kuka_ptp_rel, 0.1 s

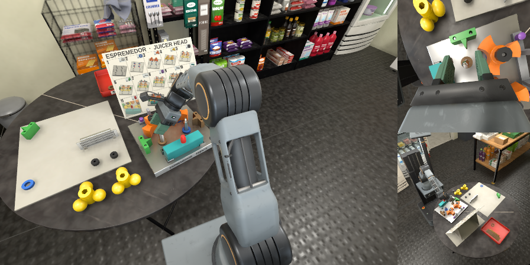R joints 0 32 95 43 65 62, 539 113 130, -5 62 -78, 100 8 0, 45. Torso joints 380. Base. Head -20 49. Camera 13 139 665, 62 -23 -75, -35 -94 0

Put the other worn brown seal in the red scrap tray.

PTP_REL {A1 0.00, A2 0.11, A3 0.03, A4 0.04, A5 -0.10, A6 -0.10}
